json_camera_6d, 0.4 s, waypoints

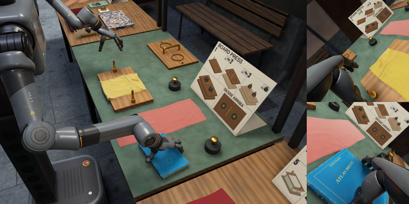R 39 229 1096, -5 79 62, 82 -32 47, 96, tips 19 -27 113, 31 125 110, 6 124 112, -20 122 111. L -243 -304 1449, 0 76 65, -99 11 -12, 96, tips 17 13 122, 29 -106 124, 6 -107 125, -18 -107 121. Base. Camera 899, -1 -76 -65
{"right": {"position": [0.039, 0.229, 1.096], "rotation": [-0.566, -0.531, 0.631, 0.823, -0.318, 0.471], "gripper": 0.096, "thumb": [0.019, -0.027, 0.113], "index": [0.031, 0.125, 0.110], "middle": [0.006, 0.124, 0.112], "ring": [-0.020, 0.122, 0.111]}, "left": {"position": [-0.243, -0.304, 1.449], "rotation": [0.160, 0.639, -0.752, -0.987, 0.105, -0.120], "gripper": 0.096, "thumb": [0.017, 0.013, 0.122], "index": [0.029, -0.106, 0.124], "middle": [0.006, -0.107, 0.125], "ring": [-0.018, -0.107, 0.121]}, "base": [0.000, 0.000, 0.000]}

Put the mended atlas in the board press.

{"right": {"position": [0.034, 0.240, 1.091], "rotation": [-0.719, -0.447, 0.532, 0.694, -0.426, 0.581], "gripper": 0.096, "thumb": [0.014, -0.027, 0.114], "index": [0.033, 0.124, 0.111], "middle": [0.006, 0.124, 0.113], "ring": [-0.020, 0.121, 0.112]}, "left": {"position": [-0.242, -0.303, 1.447], "rotation": [0.152, 0.642, -0.752, -0.988, 0.097, -0.117], "gripper": 0.096, "thumb": [0.017, 0.013, 0.122], "index": [0.030, -0.106, 0.124], "middle": [0.006, -0.106, 0.125], "ring": [-0.017, -0.107, 0.121]}, "base": [0.000, 0.000, -0.001]}
